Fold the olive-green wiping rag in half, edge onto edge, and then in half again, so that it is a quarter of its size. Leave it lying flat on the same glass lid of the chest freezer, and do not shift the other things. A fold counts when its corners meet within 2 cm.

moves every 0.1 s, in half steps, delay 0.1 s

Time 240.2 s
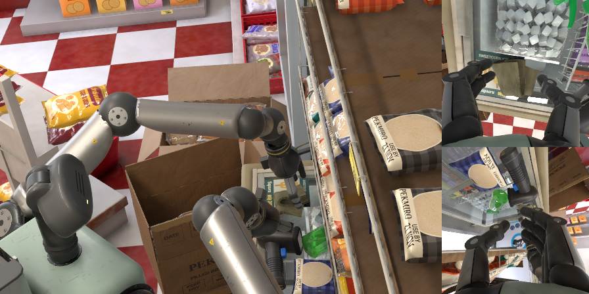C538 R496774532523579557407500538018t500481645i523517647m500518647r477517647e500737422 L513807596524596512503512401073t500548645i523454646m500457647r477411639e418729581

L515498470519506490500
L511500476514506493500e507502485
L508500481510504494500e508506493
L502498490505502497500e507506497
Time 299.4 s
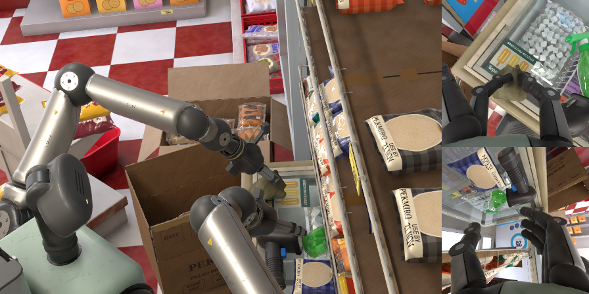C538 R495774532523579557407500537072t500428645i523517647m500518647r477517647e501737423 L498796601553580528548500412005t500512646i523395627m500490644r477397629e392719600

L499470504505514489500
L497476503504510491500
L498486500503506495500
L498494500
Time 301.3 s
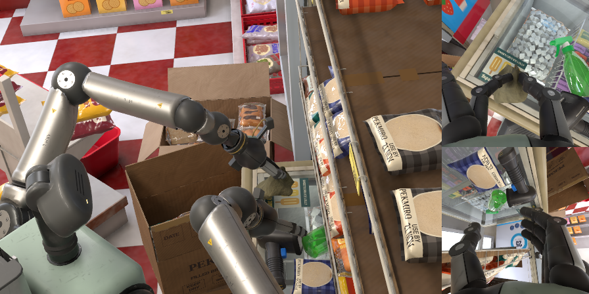C538 R495774532523579557407500537072t500428645i523517647m500518647r477517647e501737423 L503794599559578519539493408005t500512646i523395627m500490644r477397629e390721604

L520520482482498506500
L518522482480498506500
L516524483478498507500
L514522481478498507500
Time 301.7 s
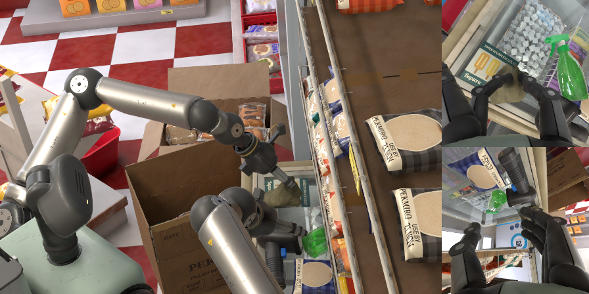C538 R495774532523579557407500537072t500428645i523517647m500518647r477517647e501737423 L508799595555583509541483410005t500512646i523395627m500490644r477397629e396726604

L512518482483498504500
L509514488487500503500
L503508495493500503500
hold
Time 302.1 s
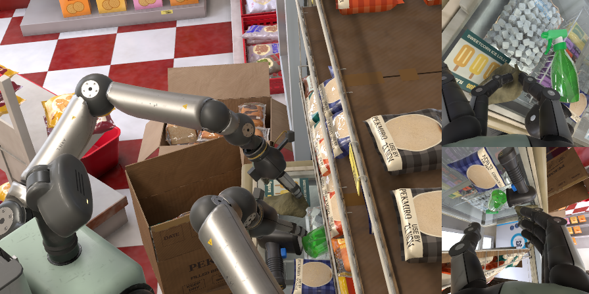C538 R495774532523579557407500537072t500428645i523517647m500518647r477517647e501737423 L511804591551586498543473414005t500512646i523395627m500490644r477397629e401731605

L496498499
hold
hold
Lr500502502
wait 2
Lr500502502
Lr500502502
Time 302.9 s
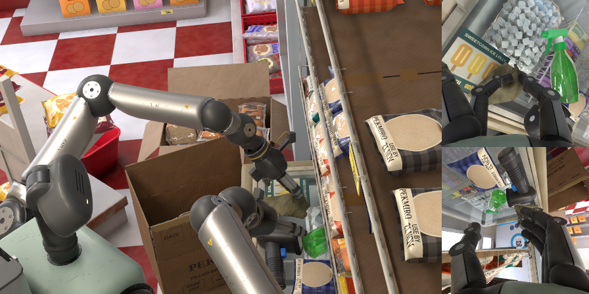C538 R495774532523579557407500537072t500428645i523517647m500518647r477517647e501737423 L512804591550586497543472414005t500512646i523395627m500490644r477398630e401731605

hold
Lr500502502
Lr500502502
Lr500502502
Lr500502502
Lr500502502
Lr500502502
L498498500498500502500
L498498500493494505500
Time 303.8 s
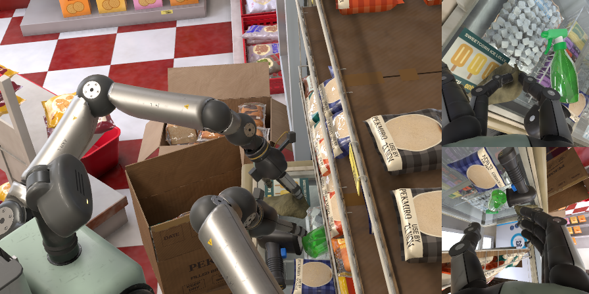C538 R495774532523579557407500537072t500428645i523517647m500518647r477517647e501737423 L512804591550586497543472414005t500512646i523395627m500490644r477404635e401731605

L498498500490488510500
L498498500487488512500
L500498500487488512500
L500498502487486512500
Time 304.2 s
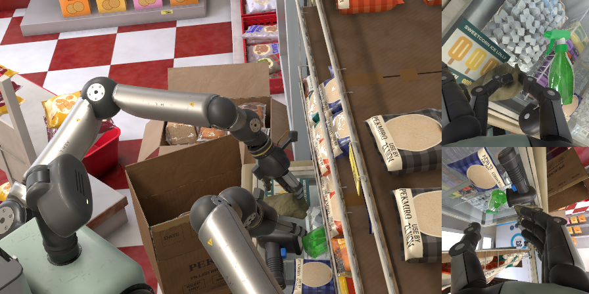C538 R495774532523579557407500537072t500428645i523517647m500518647r477517647e501737423 L512804591545589494550469419005t500512646i523395627m500490644r477406636e403732604

L498498500487488512500
L498498500492492507500
hold
L496498501500500500500
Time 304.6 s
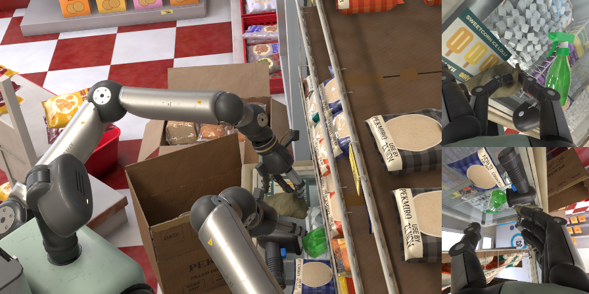C538 R495774532523579557407500537072t500428645i523517647m500518647r477517647e501737423 L512804591539592490559467427005t500512646i523395627m500490644r477406636e407733602

L496498501
hold
hold
L498498500498504500500m500506498r500499500
L498498500498510498500
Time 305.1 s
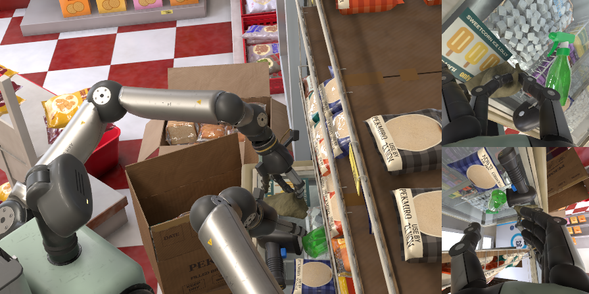C538 R495774532523579557407500537072t500428645i523517647m500518647r477517647e501737423 L512804591539592490559467427005t500512646i523395627m500490644r477406636e407733602

L498500502497510497500r500501500
L496500501497510497500m500506498r500504503
L498500502497510497500r500506504
L498498500497510497500r500507504
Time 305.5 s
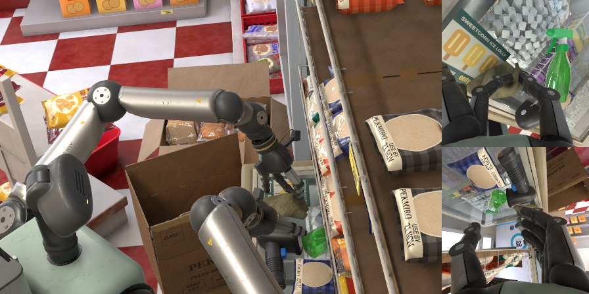C538 R495774532523579557407500537072t500428645i523517647m500518647r477517647e501737423 L512805591539591485553464423004t500512646i523395627m500490644r477407637e406734603

L498498500498506500500m500506498r500503502
Lt500497499r500503501
Lr500503502
Lm500507497r500503501
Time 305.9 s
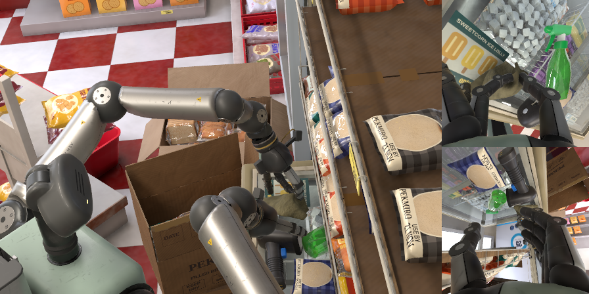C538 R495774532523579557407500537072t500428645i523517647m500518647r477517647e501737423 L512805591539590482549463421004t500513646i523395627m500491644r477412640e406735604

Lr500505502
Lr500506503
Lr500507504
Lr500505503
hold
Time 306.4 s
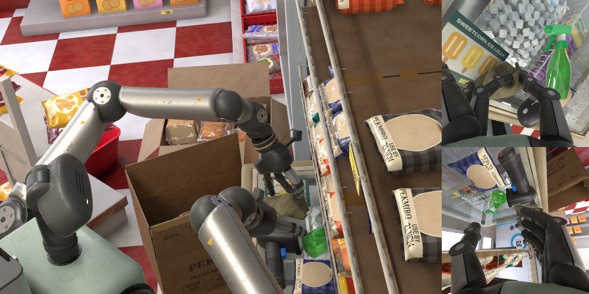C538 R495774532523579557407500537072t500428645i523517647m500518647r477517647e501737423 L512805591539590482550463421004t500513646i523395627m500491644r477419643e406735604

hold
hold
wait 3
L496496499495498497500
L496494501491496494500
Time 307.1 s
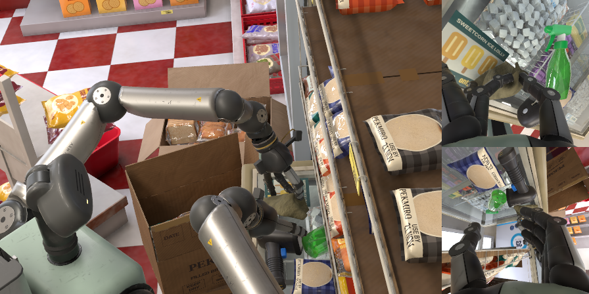C538 R495774532523579557407500537072t500428645i523517647m500518647r477517647e501737423 L512805591539590482550463421004t500513646i523395627m500491644r477422646e406735604

L495494503490496492500
L496494501490496492500
L496496499489496494500
L498496500487496493500
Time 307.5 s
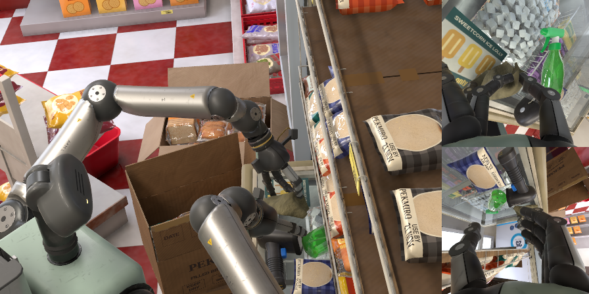C538 R495774532523579557407500537072t500428645i523517647m500518647r477517647e501737423 L512804591545586477550454426004t500513646i523395627m500491644r477422646e402737609

L498502500488496491500
L496506501490498492500
hold
hold
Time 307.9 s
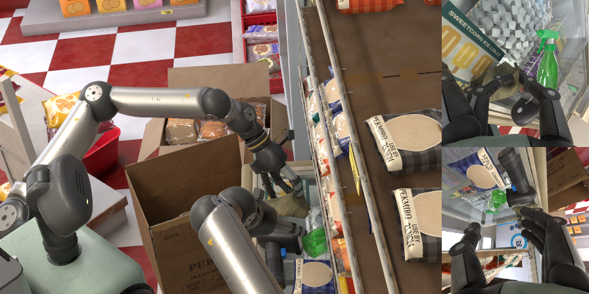C538 R495774532523579557407500537072t500428645i523517647m500518647r477517647e501737423 L512804591550582471549446431004t500513646i523395627m500491644r477423646e398741614

L498498498498500500500
hold
hold
hold
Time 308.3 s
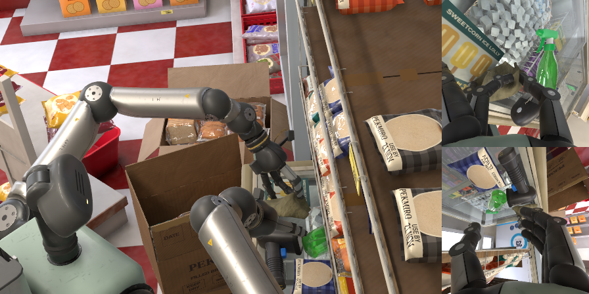C538 R495774532523579557407500537072t500428645i523517647m500518647r477517647e501737423 L512804591550581470548445432004t500513646i523395627m500491644r477423646e398742615

hold
Lr500496498
Lr500492496
hold
Lr500492496
Lr500492496
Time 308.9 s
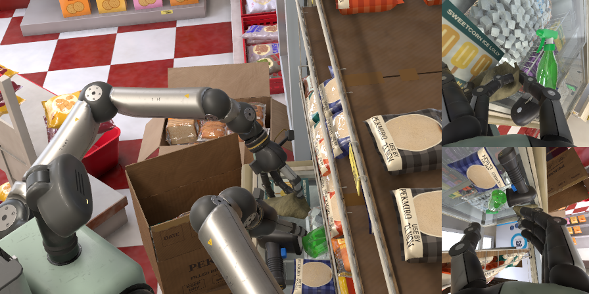C538 R495774532523579557407500537072t500428645i523517647m500518647r477517647e501737423 L512804591550581470548445432004t500513646i523395627m500491644r477417643e398742615

Lr500492496
Lr500492495
Lr500497498
Lr500497498
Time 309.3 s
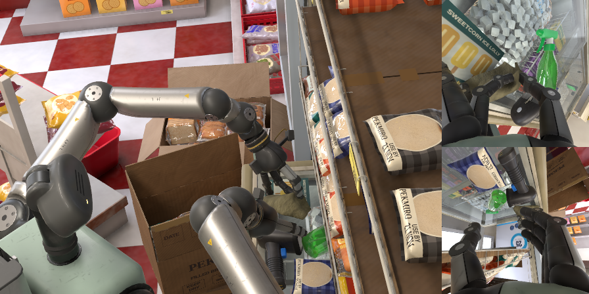C538 R495774532523579557407500537072t500428645i523517647m500518647r477517647e501737423 L512804591550581470549445432004t500513646i523395627m500491644r477409638e398742615

Lr500497498
hold
Lr500497498
Lr500497498
hold
Lr500497498
hold
Lr500497498
Lr500497498
hold
hold
Lr500497498
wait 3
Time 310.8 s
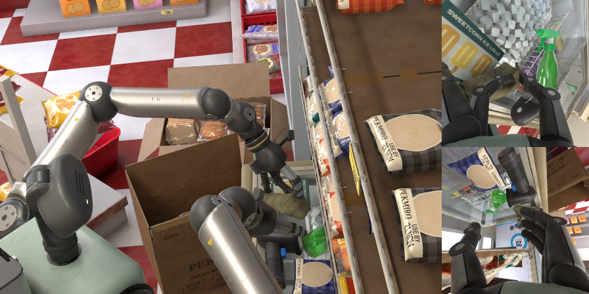C538 R495774532523579557407500537072t500428645i523517647m500518647r477517647e501737423 L512804591550581470549445432004t500513646i523395627m500491644r477404635e398742615

Lr500497498
hold
Lr500497498
Lr500497498
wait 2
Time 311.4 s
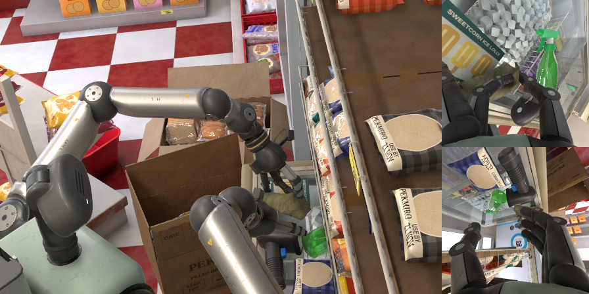C538 R495774532523579557407500537072t500428645i523517647m500518647r477517647e501737423 L512804591550581470549445432004t500513646i523395627m500491644r477401632e398742615

Lr500497498
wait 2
Lr500497497
Lr500496497
Rt500526501i500524500m500521500r500524500 L494494501508502500500
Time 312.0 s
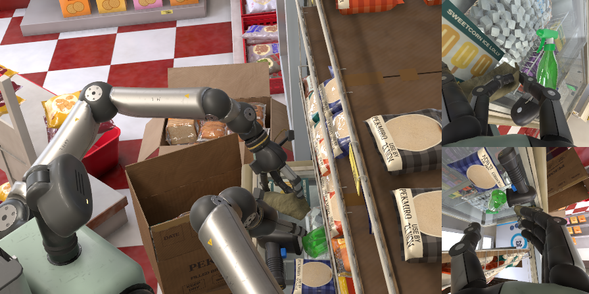C538 R495774532523579557407500537072t500428645i523517647m500518647r477517647e501737423 L512804591550581470549445432004t500513646i523395627m500491644r477400631e398742615

Rt500524501m500522501r500525500 L489486502520504502500
Rt500517500i500522500m500527500r500522500 L485476501528508504500
Rt500504498i500521499m500522499r500520499 L479470502532510505500
Rt500495499i500518499m500518499r500517499 L477470503531514501500
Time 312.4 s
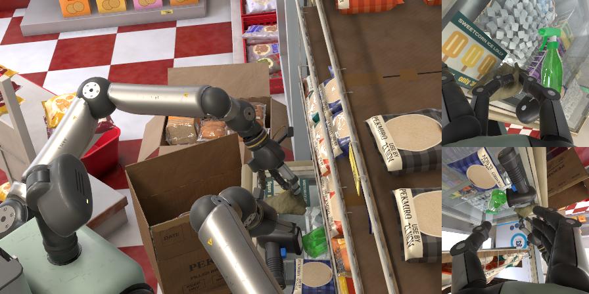C538 R495774532523579557407500537074t500448646i523539647m500540648r477540647e501737423 L510801591547586481546458422004t500513646i523395627m500491644r477396628e399736611

Rt500491499i500517499m500515499r500517499 L479476502526520495500
Rt500489500i500514500m500513500r500514500 L481478502520526492500
Rt500489500i500513500m500512500r500513500 L481474504518528492500
Rt500489500i500512500m500512500r500512500 L479470502518528492500
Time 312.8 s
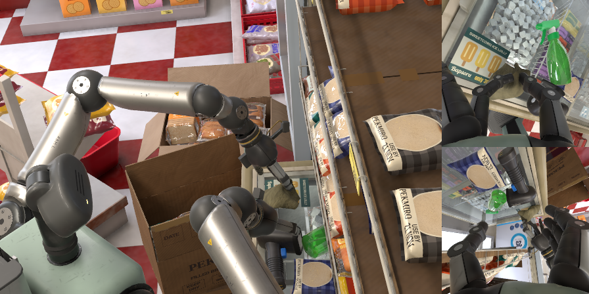C538 R495774532523579557407500537101t500440645i523559647m500559647r477559647e501737423 L506796592548587490532472409004t500513646i523395627m500492644r477396628e395728607

Rt500492500 L477468501518528492500
Rt500494500 L477470501518528492500
L479470502518528492500
L484472500516530493500
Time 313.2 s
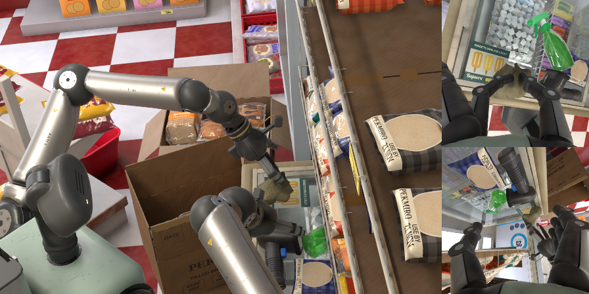C538 R495774532523579557407500537121t500431645i523569647m500569647r477569647e501737423 L502790592551586492510484402004t500513646i523395627m500492644r477396628e389724607

L485470501511532494500
L487470501509534496500
L492470500506534499500
L494470499504534501500
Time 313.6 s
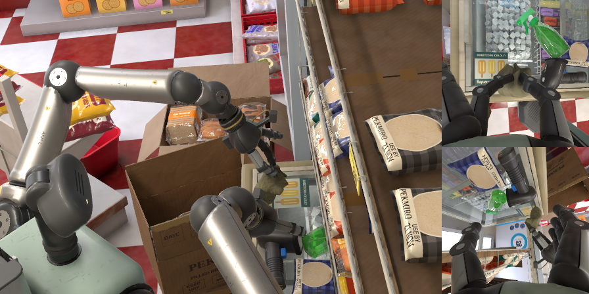C538 R495774532523579557407500537122t500429645i523569647m500569647r477569647e501737423 L499784592551585487485493401004t500513646i523395627m500492644r477396628e384721607

L494470499504534499500
L494472499504534499500
L496472501506534501500
L496472501506534501500
